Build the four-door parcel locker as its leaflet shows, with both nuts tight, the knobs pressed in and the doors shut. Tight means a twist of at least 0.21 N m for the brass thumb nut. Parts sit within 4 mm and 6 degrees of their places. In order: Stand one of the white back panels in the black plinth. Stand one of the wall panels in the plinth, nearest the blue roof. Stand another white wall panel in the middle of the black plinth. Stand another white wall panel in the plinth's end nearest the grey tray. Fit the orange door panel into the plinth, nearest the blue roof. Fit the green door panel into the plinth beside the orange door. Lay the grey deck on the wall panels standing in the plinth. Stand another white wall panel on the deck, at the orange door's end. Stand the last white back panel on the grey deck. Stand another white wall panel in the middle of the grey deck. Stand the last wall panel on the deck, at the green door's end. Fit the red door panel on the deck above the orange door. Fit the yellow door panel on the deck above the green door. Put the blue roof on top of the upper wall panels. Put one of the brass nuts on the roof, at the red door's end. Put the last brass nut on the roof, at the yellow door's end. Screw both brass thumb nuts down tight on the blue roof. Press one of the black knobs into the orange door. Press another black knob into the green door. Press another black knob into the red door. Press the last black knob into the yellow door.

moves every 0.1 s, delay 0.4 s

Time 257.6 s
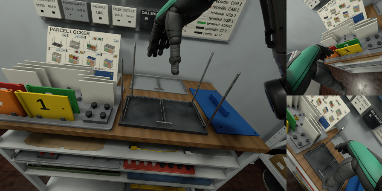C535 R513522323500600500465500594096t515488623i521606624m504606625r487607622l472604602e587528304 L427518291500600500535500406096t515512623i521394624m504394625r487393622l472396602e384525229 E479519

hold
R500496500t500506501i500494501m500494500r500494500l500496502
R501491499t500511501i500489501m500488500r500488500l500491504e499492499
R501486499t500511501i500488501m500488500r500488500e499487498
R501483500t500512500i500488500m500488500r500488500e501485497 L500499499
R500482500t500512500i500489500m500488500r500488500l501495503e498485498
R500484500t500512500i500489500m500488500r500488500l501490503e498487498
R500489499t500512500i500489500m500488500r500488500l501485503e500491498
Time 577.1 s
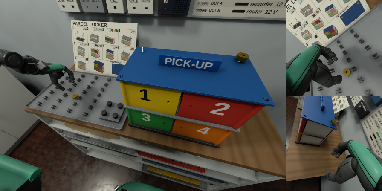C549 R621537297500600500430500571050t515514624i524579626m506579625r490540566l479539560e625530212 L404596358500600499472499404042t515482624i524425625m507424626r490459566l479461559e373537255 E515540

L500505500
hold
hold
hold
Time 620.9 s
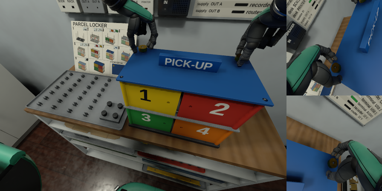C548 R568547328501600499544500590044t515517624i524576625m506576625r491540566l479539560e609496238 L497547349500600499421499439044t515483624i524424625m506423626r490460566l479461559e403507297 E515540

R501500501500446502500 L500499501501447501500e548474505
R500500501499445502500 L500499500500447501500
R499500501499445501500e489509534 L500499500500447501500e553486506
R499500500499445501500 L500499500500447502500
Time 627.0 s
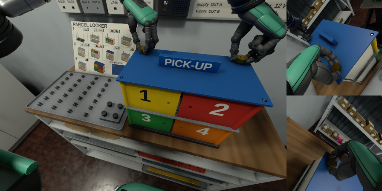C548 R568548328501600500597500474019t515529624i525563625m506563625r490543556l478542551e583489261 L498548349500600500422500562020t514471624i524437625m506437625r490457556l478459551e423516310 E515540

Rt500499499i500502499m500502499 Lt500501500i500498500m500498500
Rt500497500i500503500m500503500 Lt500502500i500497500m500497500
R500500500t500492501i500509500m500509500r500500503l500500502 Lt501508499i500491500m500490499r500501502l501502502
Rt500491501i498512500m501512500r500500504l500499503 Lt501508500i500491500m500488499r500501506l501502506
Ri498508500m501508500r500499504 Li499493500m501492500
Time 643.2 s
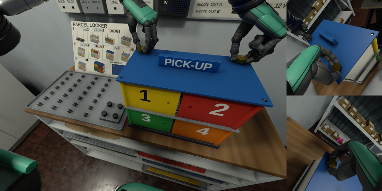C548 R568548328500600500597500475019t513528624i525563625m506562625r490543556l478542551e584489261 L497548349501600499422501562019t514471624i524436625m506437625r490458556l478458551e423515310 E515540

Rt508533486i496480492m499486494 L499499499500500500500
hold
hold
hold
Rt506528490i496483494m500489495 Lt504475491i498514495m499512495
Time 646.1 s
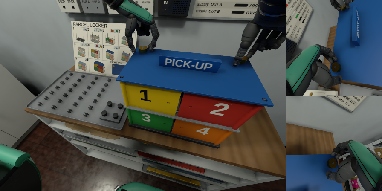C548 R569548328500600499570500571044t515517624i524576625m506577626r490540566l479539560e604492243 L497548349499600499406499466044t515483624i523425625m506424625r490460566l479461559e404510298 E515540

R501501500500446501500 L500499501500447501500e538469502
R501501500500445501500 L500499501500447501500
R501500501500445501500e499515519 L500499501500447501500
R501500501499445502500 L500499500500447501500
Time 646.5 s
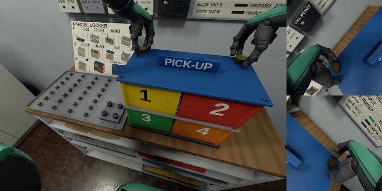C548 R568547328501600499501501600044t515517624i524576625m506577626r490540566l479539560e615503233 L497548349500600499452500412044t515483624i523425625m506424625r490460566l478461560e406499295 E515540

R499500501499445501500e487507536 L499499500500447502500e554487506
R499501500499446501500 L499500500500447502500
R499499500499454501500 L500500500500447501500
R499500500499464501500e481502531 L500500500499448501500e545508508
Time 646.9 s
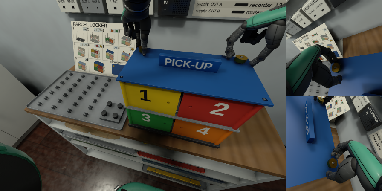C548 R569548328502600500431501573044t515517624i524576625m506577626r490540566l479539560e617512236 L497548349502600500524499403044t515483624i523425625m506424625r490460566l478461560e422489296 E515540

R499500500499479500500 L500500499499455501500
R499499500499491500500 L500499499499466501500
R499499499 L500500498500480500500
hold
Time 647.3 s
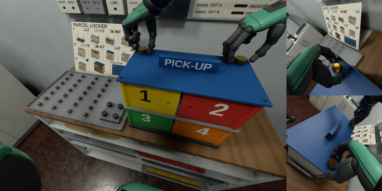C548 R569548329501600501400501509044t515517624i524576625m506577626r490540566l479539560e612515250 L497548349501600501583500444044t515483624i523425625m506424625r490460566l478461560e442487299 E515540

hold
L500499500
Rt500502500i499499500m501497499 Lt500498500i500501500m500502500
Rt500505500i499496500m501495499 Lt500495500i500504500m500504500
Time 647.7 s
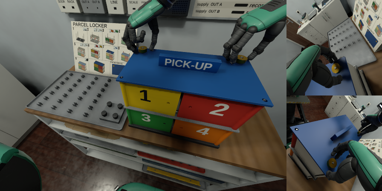C548 R568548329500600500401500489044t515517624i524576625m506577626r490540566l479539560e608515255 L497548349500600500600500491044t515483624i523425625m506424625r490460566l478461560e452490301 E515540

Rm500495500 Lm500504500
Rt500504500i500496500m500496500 Lt500496500i500504500m500504500
Rt500504500i500496500m500496500 Lt500496500i500504500m500504500
Rm500496500 Li500504500m500504500
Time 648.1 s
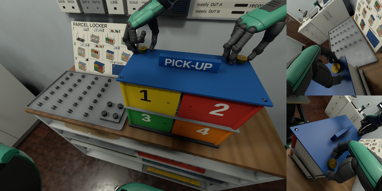C548 R568548328500600500401500489042t515518624i524576625m506575625r490540566l479539560e608515255 L497548349500600500600500492042t515482624i523425625m506425625r490460566l478461560e453490301 E515540

Rt500504500i500497500m500496500 Lt500497500i500504500m500504500
Rt500504500i500497500m500496500 Lt500497500i500504500m500504500
Rt500504500i500497500m500496500 Lt500496500i500504500m500504500
Rt500499500i500497500m500496500 Li500504500m500504500
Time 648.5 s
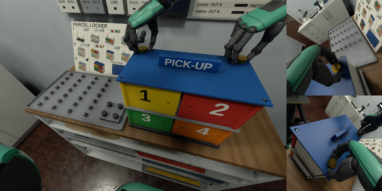C548 R568548328500600500401500489031t515523624i523570625m506569625r490540566l479539560e608515255 L497548349500600500600500492031t515477624i523431625m506430625r490460566l478461560e453490301 E515540

Ri500497500m500501500 Lt500501500i500499500m500504500
Ri500497501m500501500 Lt500495499i500503499m500502499
Ri500496500 Lt501481495i499509497m500507497r500500497l500500498
Rt500505499i500499499m500498499 Lt502475492i499512497m500509496l501500497
R501500500500501500500t501514497i499495498m500493498r500500498l500500498 L500500500500501501500m500509496r500500497
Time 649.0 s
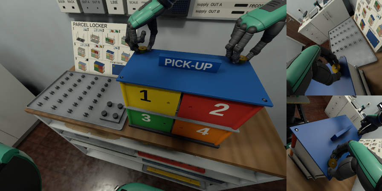C548 R568548328500600500401500489025t515525625i523566625m506565625r490540566l479539560e608515255 L497548349500600500600500492024t515474624i524435626m506435625r490460566l478461560e453490301 E515540

R501500500500511500500t501516496i499494498m499492497r500500497l501500497 L500500500500510500500i498512497m500510496r500500497l501499498
R500499500500523500500t501516496i499492498m499492497 L500500500500522500500t502477492i498513496r500500497l501500498
R500499500501537500500t501518494i499491497m499490496r500500497l501501497e519496468 L499500500500536500500t503474491i497514495m500512495r500500497l500500498e476488492
R500499500501548500500t502521493i498489497m500489496r500500497 L499500500500546500500t503473490i498515495r500500497l500500498
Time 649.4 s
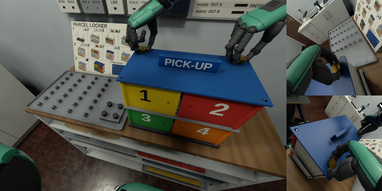C548 R568548328500600500401500489024t515526624i524565625m507566625r490540566l479539560e608515255 L497548349500600500600500492021t515472624i524435625m506436625r490460564l479461557e453490301 E515540

R501499500501554500500t502523492i498489496m500488495l500500498 L499500500500551500500t503471489i497515495m499513494l500500498
R500499500500555500500t502525491i498487496m500486495r500500497l500500498e512490464 L500500500500552500500t504468487i497517494m499515494r500499497l500499498e454498492
R500499500500555500500t503528490i498485495m499485494l500500498 L500500500500552500500l500499498
R500499500501555500500t503530488m499484493r500501497l500501498 L499500500500552500500
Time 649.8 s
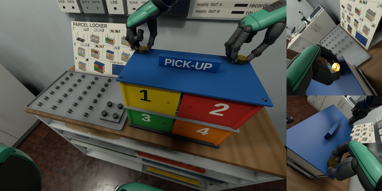C548 R568548329501600500404501527021t515528624i524564625m506565625r490540562l479540556e612514249 L497548349500600500590500457021t515472624i524436625m506436625r490460560l479460555e448488300 E515540

R500499500501554500500l500501498e495479489 L500500500500552500500r500499499l500499499e449518495
R500499500500555500500r500501498 L500500500500553499500
R500499500500555500500 L500500500499553499500e457526495
R500499500500555500500 L500500500499552500500t502469487m500514493r499499499l500500499
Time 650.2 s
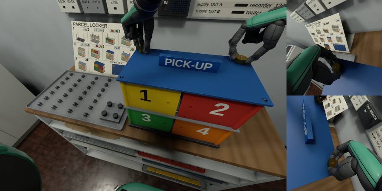C548 R569548328501600500450501586020t515529624i524564625m506565625r490540559l479540553e618510234 L497548349500600500538500408020t516471624i523435625m506437625r490459557l479459552e430486297 E515540

R500499500500555500500r499501499l500501499e469468526 L501500499500552500500
R500499500500556500500 L501500499500553499500
R500499500500556499500 L500500499500553499500
R500499500499556499500e458482537 L500500499500553500500t499469488i498518494e502521512
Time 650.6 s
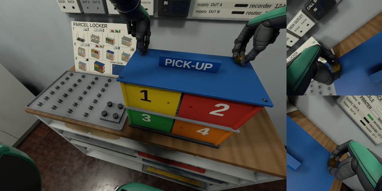C548 R569548328500600500523500597020t515529624i524564625m506565625r490541557l478541552e614501233 L497548349500600500466499406020t518471624i523435625m505438625r490458557l478458551e411495295 E515540

R500499500499555500500 L501500499500553500500
R500499500499554500500 L501500498500554500500
R500499500499547500500e469501529 L501500498500554500500t496470487e530512522
R500499500499536500500 L501500497500552500500
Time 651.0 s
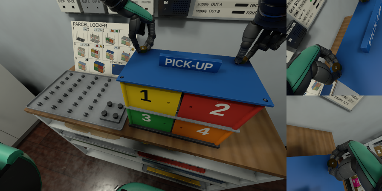C548 R569548328500600501584499554020t515529624i524563625m506564625r490542556l478542551e602490244 L497548349500600500412500453019t519470624i523435625m505438625r490458556l478458551e403507296 E515540

R501499498500490500500 L500499498500487500500t493471488i497519493
Lt491471488r500499500
R500499497
Li497516494m500517492
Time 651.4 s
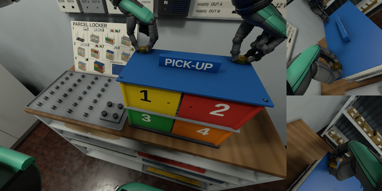C548 R569548328501600500599500487020t513529624i524563625m506565625r490542556l478542551e587488257 L497548350500600500403500524018t522469624i524434626m505438625r490458556l478458551e411513304 E515540

hold
Rt501521493i498491497m500491496r500501500 L501499502t498480493i498510497m500512496
R499500500499500501500t500505499i500498499m500498499r500501500 Lt499495499i500502500m500503500
R499501501498497501500t500499500i500501500m500501500r500499500 L502499502500497501500t500501500i500499500m500499500
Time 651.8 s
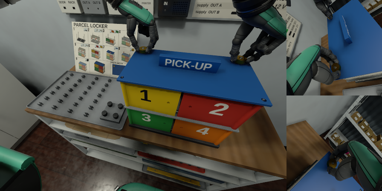C548 R569548329501600501600499502020t517528624i524563625m506564625r490542556l478542551e589488257 L497548349500600500400500504019t516470624i524437625m506435625r490457556l478458551e409514303 E515540

R499501501498485501500t500499500i500501500m500501500r500499500 L502499502500486501500i500499500m500498500
R500501500499472501500t500498500i500502500m500501500 L501500501500473501500t499501499i500498499m500498499e488490488
R500500499499458501500t500498500i500502500m500502500 L500500500501459500500t499500499i500497500m500497500
R500500499500449501500t500493500i500507500m500507500r500499502l500499501e536510468 L500499500501450500500t499505499i500493500m500493500r500501502l500501501
R500499499501444501500t499490500i500510500m500510500r500499504l501497503 L501498499501446500500t499510500i499489500m500490500r500502506l501502505
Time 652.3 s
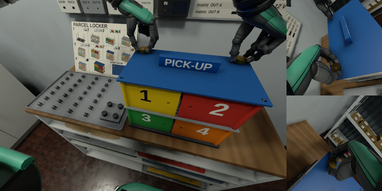C548 R569548329500600501600500503022t516527624i524564625m506565625r490542556l478542551e589488257 L498548349500600500400500503022t517472625i524436626m506435626r490457556l478458551e409513303 E515540

R500499498501443501500t499493500l500499504 L501499499501446500500t499510500i500492500m500493500r500501504l500501504
R500500499500443501500t499497500r500500506l501499503e535528467 L501500500501446500500t500505500r500503504l501502504e518470495
R501500500501443501500l500501504 L500499501501445500500t500500501r500502504l501501504
R501500500501444501500m501500500r500500504l501499504 L499499501501446501500r500501505l501501504e538468501
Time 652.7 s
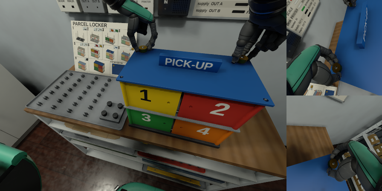C549 R569548329499600499585501553029t516524624i524567625m506568625r490541556l478542551e599490247 L498548349499600500412499453029t516476624i524432625m506431625r490457556l478459551e404508297 E515540

R501500500501446501500l501499504 L500499500500447501500l500499503
R500499500501446501500r500500502 L500499500500447501500l500500501e550475505
R501499501500446501500l500500501e506525511 L500500500500447501500l500500501
R501500501500445502500 L500500501501447502500
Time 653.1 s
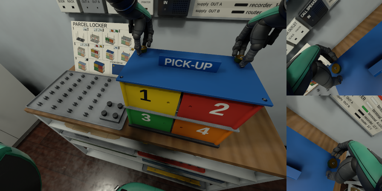C548 R568548328500600499521501598044t515517624i524575625m506576625r490540563l478540556e613500235 L498547349501600500468500405045t515484624i524424625m506424625r490460563l479461556e409496295 E515540

R500502501499444502500 L500501500500446502500
R499500501500443502500e486509536 L500500500500445501500e552502507
R499499500500445502500 L500500500500447501500
R499499500500453501500 L500499500500455501500
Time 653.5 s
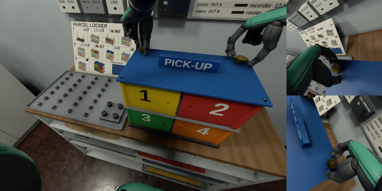C548 R568548329501600500448501585044t515517624i524576625m507576625r490540566l479539559e618511234 L498547350501600500540500409044t515483625i524424625m506424625r490460566l478461559e428487296 E515540

R498499500499464501500 L500499499499466500500
R498499500499479501500 L499499499499481500500
L499500499500493500500
hold
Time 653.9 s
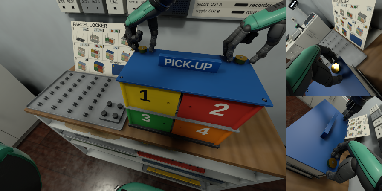C548 R569548329500600500403500524044t515517624i524576625m507576625r490540566l478539559e614516247 L498547350500600501592500461044t515483625i524424625m506424625r490460566l478461560e447487299 E515540

hold
R500500499
hold
R499500500500500499500t500505500i500496500m500495500e500496499 L500500500499500500500t500494499i499505500m501504500
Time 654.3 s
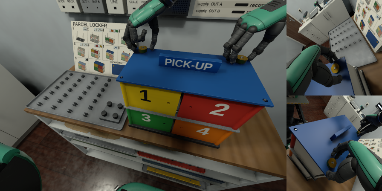C548 R568548329499600499401499490044t515517624i524576625m507576625r490540566l478539559e609517256 L498547350500600500600500492044t515483625i524424625m506424625r490460566l478461560e453490301 E515540

R498500501501500499500 L499501498
R498500501501500499500t500505500i500496500m500495500 L499502498i500505500m500504500
Rt500504500i500496500m500495500 Lt500497500i500504500m500505500
Rt500504500i500496500m500495500 Lt500497500i500504500
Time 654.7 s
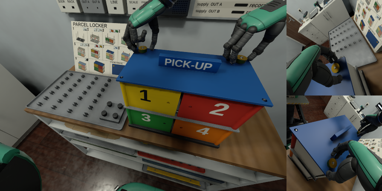C548 R568548329499600499400499490044t515517624i524576625m507576625r490540566l478539559e608517256 L498547350500600501600500492044t515483625i524424625m506424625r490460566l478461560e453490301 E515540

Rt500504500i500496500m500495500 Li500504500m500505500
R499499500500506500500t500504500i500496500m500495500 L500499499500506500500t500497500i500504500m500505500
R499499499500517500500t499499500i500496500m500495500 L500499499500517500500t500497500i500504500m500505500e490492495
R500499499500532500500i500496500m500495500 L499499499500530499500t500497500i500505500m500505500
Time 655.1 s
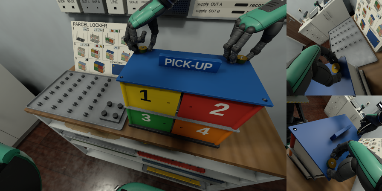C548 R568548329500600500400500490033t515522624i524571625m507570625r490540566l478539559e608516256 L497548349500600500600500492032t515477624i524430625m506429625r490460566l478461560e453491301 E515540

R500500498501544500500t500499500i500499500m500495500e521497464 L499499499500542499500t499500500i500501500m500501500
R500500499501552500500t501508499i499498500m499498499 L500499499500549500500t500487497i499505499m500505498r500500499l501499499e461491492
R500499499501555500500t502521495i498493498m499493496r500500498l500500498 L500500500500552500500t502474492i498511496m499510495r500500497l501500497
R500499500501555500500t504533489i498487496m499487493r500500497l501500497 L501499500500553499500t503467487i498517494m499514494l501500497e452500492
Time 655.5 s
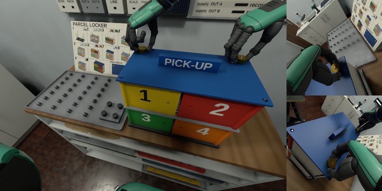C548 R568548329500600500400500500025t515524625i524566625m507564625r490540566l478539559e610516253 L497548349500600500598500482025t516474624i524434625m506434625r490460566l478461560e451489300 E515540

R499499500501555500500t505534487i498486495m499485492 L500500500500553499500t500474490i498514495m500512494r500500497l501500497
R498499500501555500500t506533487i498485494m499483492r500500497l501501497 L499499500500552499500t498473489i498515495m500513494r500500497l501500497
R498499500501555500500r500500497e492477497 L499499500500552499500t493472488i498516494m500513494e451521494
R498499500501555500500t509533487l500500498 L501499500500553499500t489473488i498518493m500511495r500500497l500500498
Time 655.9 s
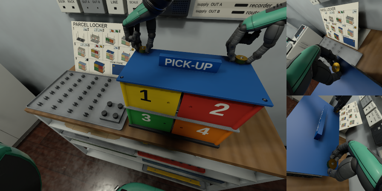C548 R568549329501600500422501563022t513525624i523563625m506562625r490540565l478539559e617514239 L497548349500600499568500427021t517472624i524435626m506436625r490460565l479461559e437486298 E515540

R499498500501555500500t511533487i498486495r500500497l500500498 L500499499500554499500t486474489i498516494r500499497l500500498
R498499500500556500500e473470526 L500499498500554499500t490476490i498514495m502511495l500500498e468529498
R498499500500556499500t512533487m500482492r500501497l500501498 L496498499500553499500
R498498500500556498500e462473535 L495498500500553499500r500499498l500499499
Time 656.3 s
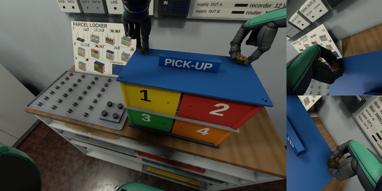C548 R568549329500600500487500599019t510527624i523561624m505562625r490540561l479540555e617508233 L497548349500600499501499400015t527468623i524436625m504439624r490460561l479461555e417492296 E515540

R498499499500556499500t515533487m499481491l500501498 L493500501499552499500t492489496i498511497m500516494
R498499499500549499500t517533487r500501499 L493499501499545499500m500515494l500499499
R497498500500535499500t517532487i497486495m499481491l500501499e473493524 L494499501499532499500i498513496m500514494r500499499l500499499
R497498500499525499500t520532487i496485494r500501499 L494499500499522499500t491492497i498516495m500514494
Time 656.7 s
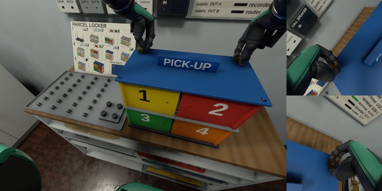C548 R568549329499600500560500580019t508528624i524561624m506562625r490540558l479540553e607497242 L498548349499600500433499426000t527451617i523443623m505438624r490459558l479461553e404503295 E515540

R497498500499521499500t524532487i496484494r500501499 L493499499499518500500i498517494m500514494r499499499l500499499
R496498501500519500500t514531488i496483494m504487494 L494499499499518500500t490491496i498518493r499499499e508502506
R497498503500519500500m502496499 L495499499499518500500t491491496i497517494m499514493
R498499500500496500500i496481493 L498500500500496500500i497516494
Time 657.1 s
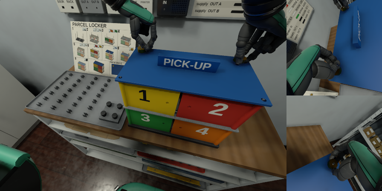C548 R568549328500600501596500529013t503532622i525559624m503560625r490542557l478541551e595491253 L498548349500600500402500478000t529445615i523441625m505444624r490458557l479460552e404511299 E515540

Rt510521490i496480493m501494498 Li497516494m499514493
Rm500491495 Lt491490495i498516493
Rt507522490i496480493m499490495
Rt506523489i496479492 Lt490489494
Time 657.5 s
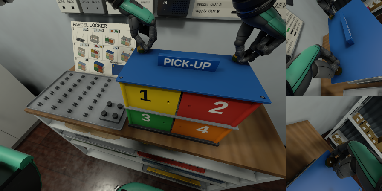C548 R568549328500600500600500502000t508544620i525562625m505547620r490543556l478542551e590491258 L498548349501600501400501503000t529444616i523445624m506447624r489457556l478459551e408513302 E515540

Rt506522490i497480492m498491495 L494500501t492490495i497515493
R494499506499499500500t505509496i499490496m500501498r500499502l501499502 L491500500497499501500t489503501i499505497m503501497r501502502l500500502
R493498508499496500500t504488502i500506499m501515502r500498507l500499503 L489500500497496502500t491526507i501488500m503487500r501502506l501502507
R493498507499485500500t504476503i500513499m501522502r500498506l501498507 L490501500497486501500t489534509i502479501m502480501r501503508l501502508
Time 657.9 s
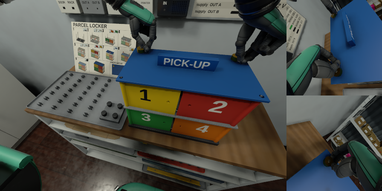C548 R569549328501600500599499511000t512543621i524561626m507550623r490543556l478542551e592491257 L499548350501600502400501494000t530445616i523446625m502450624r489457556l478459551e406512302 E515540

R495498504500472501500t505473503i500514499m501522502l500498506e516500484 L493501500498473501500t489538509i501481500m501481500r500501508
R497498502500458500500t505478501i499511499r500500502e527504474 L493504502498460502500t486542508i501489500m502485501l500501502
R498499501500450500500t501493501i499504500m501506501r500500502 L493506502499451502500t484547506m502494500l500500501
R498500501500446500500t500501500i500499500r500500502l500500501e537518466 L495508501499447502500t482545503l500500501
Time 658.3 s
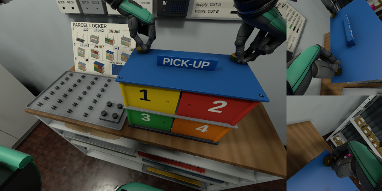C548 R568548328501600499599499513002t511541621i524564626m505554623r490541558l479541553e591491257 L497548350500600500400500492000t530446616i522442625m504443624r490459558l478459553e406513301 E515540

R499500501500445500500t499504500r500500502 L497510500499446502500t485539500
R500499500500444501500r500500502 L500501500500446501500t499499500
R502499499500444501500e527528474 L501500499500446501500t506484502e531469502
R502499499500445501500 L501500500500446501500t507481502
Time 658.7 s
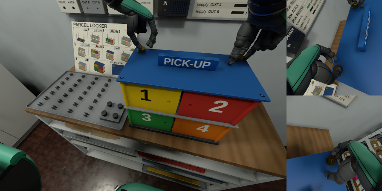C548 R567548330500600499580500560048t516513624i523579625m506575625r490540563l479539559e601494249 L497546350501600500416500446030t520468621i524424625m506423625r490460566l479461559e403507297 E515540

R501499500501445501500m500499499 L499500501501445502500e547471505
R500501501500445501500 L498501501500445502500
R500500501500445501500 L499501501500445502500
R501499501500445501500e496513521 L500500501500446502500e553489507
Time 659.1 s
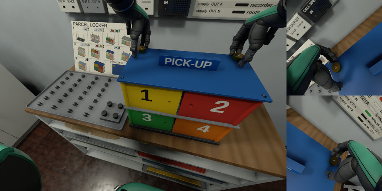C548 R567548329501600498515501599044t515517624i524576625m506577626r490540566l478539559e614504236 L496548349500600498474498404055t511493624i524424625m507423625r490460566l479461560e409498295 E515540

R501499500500444502500 L500500500500446502500
R500499500500444501500 L499499499500446502500
R499500500499447501500e479505540 L499501499500448502500e543508508
R498500500499456501500 L499501500500457502500
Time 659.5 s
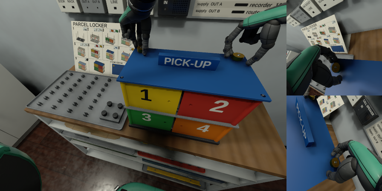C548 R567548329501600499442502581044t515517624i524576625m506576625r490540566l478539559e618512236 L496548349501600499546498411044t514483624i524424625m507423625r490460566l479461560e427489298 E515540

R498500500499468501500 L500500500500469501500
R499500499499483500500 L500499499500483501500
hold
hold
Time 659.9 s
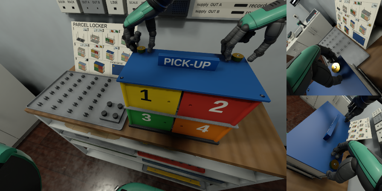C548 R568548330501600500402501519043t515517624i524576625m506576625r490540566l478539559e612516250 L496548349500600499594499465044t514483624i524424625m507423625r490460566l479461560e446489301 E515540

hold
R502500498t500503500i500497500m500497500 L502500499501501499500t501498500i500504500m500503500
R503501497t500505500i500496500m500496500 L504500498502500499500t501497500i500505500m500505500
R503500497501500500500i500496500m500496500 Lt500496500i500505500
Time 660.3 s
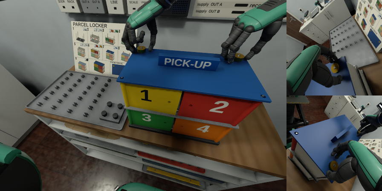C548 R567548329500600500401500489043t515517624i524576625m506576625r490540566l478539559e608517257 L496548349499600499600500494044t514483624i524424625m507423625r490460566l479461560e452492302 E515540

Rt500504500i500496500m500496500 Lt500496500i500505500m500505500
Rt500503500i500496500m500496500 Lt500496500i500505500m500504500
R499500500500502500500t500503500i500496500m500496500 L500500500500502500500t500496500i500501500m500504500
R500500500500512500500t500503500i500496500m500496500 L500500500500512500500t500495500m499500500
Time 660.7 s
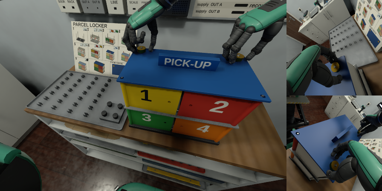C548 R568548329500600499401500490039t515520624i524574625m506574625r490540566l478539559e608517256 L497548349500600500600500493040t515482624i524427625m507426625r490460566l479461560e452492302 E515540

R501500500500524500500t500504500i500496500m500496500e513497480 L501500500500524500500t500495500m500499500e493497500
R501500499500539500500t500504500i500496500m500499500 L501499499500537500500t500495500e477488492
R501500499500549500500t500504500i500496500m500500499 L500499499500546500500t500495500
R501498499501554500500t500504500i500496500m500499499 L500498499500551500500t500495500
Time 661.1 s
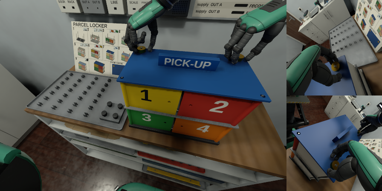C548 R568548329500600500400500490030t515524624i524569625m506569625r490540566l478539559e609517256 L497548349500600501600500493031t515477625i524431626m506431625r490460566l479461560e452491302 E515540

R501500500501553500500t500504500i500496500m500498499 L500500499500550500500t500496500e455499493
R501500501501541501500t500504500i500496500m499498499 L500499500501539500500t499500500i500501500
R502500501501528501500t499503500i500496500m499497499 L500500500501526500500t500488496i499507498m500506498r500500499l500500499
R503500501500521500500t499503500i500495500m499497499 L501501500500519500500t501476491i498513497m499512496r500500497l500500497
